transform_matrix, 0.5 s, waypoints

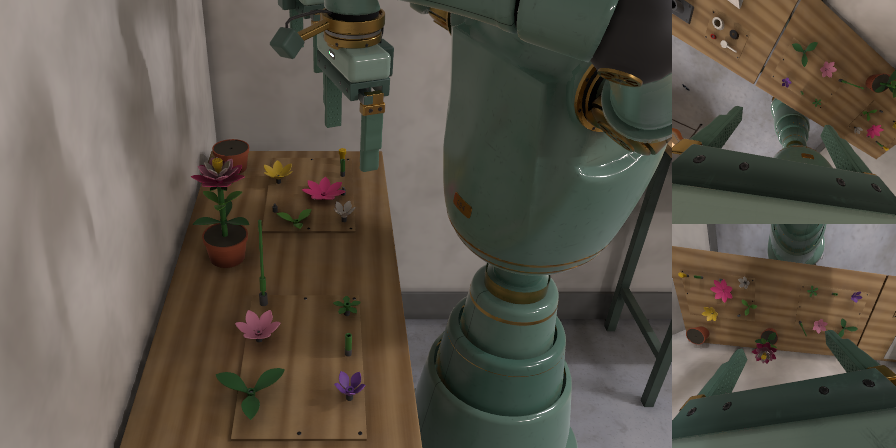R 375 -172 466, 0 0 -100, 0 100 0, 110. L 436 180 487, 0 0 -100, 0 -100 0, 110. Base. Camera 705 857 858, -29 -77 -56, -94 34 1
right matrix: -1.000 0.000 -0.004 0.375 0.000 1.000 -0.001 -0.172 0.004 -0.001 -1.000 0.466; gripper: 0.110
left matrix: 1.000 0.001 0.003 0.436 0.001 -1.000 -0.001 0.180 0.003 0.001 -1.000 0.487; gripper: 0.110
base: 0.000 0.000 0.000

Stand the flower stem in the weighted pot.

right matrix: -1.000 0.000 -0.001 0.374 0.000 1.000 0.000 -0.172 0.001 0.000 -1.000 0.466
left matrix: 1.000 0.001 -0.001 0.436 0.001 -1.000 0.000 0.180 -0.001 0.000 -1.000 0.488
base: 0.037 0.040 0.080
